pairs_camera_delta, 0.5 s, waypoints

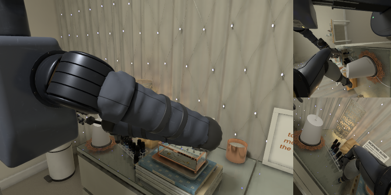R -108 206 822, -1 87 50, 29 -48 83, 0, tips 21 44 80, 17 48 124, 6 44 75, -10 40 66, -22 39 60. L -329 107 961, 74 59 32, -20 -25 95, 96, tips 15 13 123, 23 -106 124, 6 -106 125, -10 -39 63, -21 -38 57. Base. Camera 545, -1 -96 -28

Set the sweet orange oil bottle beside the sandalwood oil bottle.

R: position x=+58 y=-2 z=-31 rotation rx=-13.3 ry=-6.6 rz=-4.0 thumb thumb_x=+0 thumb_y=-1 thumb_z=+0 index index_x=+0 index_y=+0 index_z=+1 middle middle_x=+0 middle_y=+0 middle_z=-1 ring ring_x=+0 ring_y=+0 ring_z=+0 little little_x=+1 little_y=+0 little_z=+0 | L: position x=-73 y=-23 z=-15 rotation rx=-0.2 ry=+0.1 rz=+0.1 thumb thumb_x=+0 thumb_y=+0 thumb_z=+0 index index_x=+0 index_y=+0 index_z=+0 middle middle_x=+0 middle_y=+1 middle_z=+0 ring ring_x=+0 ring_y=-1 ring_z=+2 little little_x=+0 little_y=-1 little_z=+1 | base forward=+0 left=+0 turn_left=+0.1
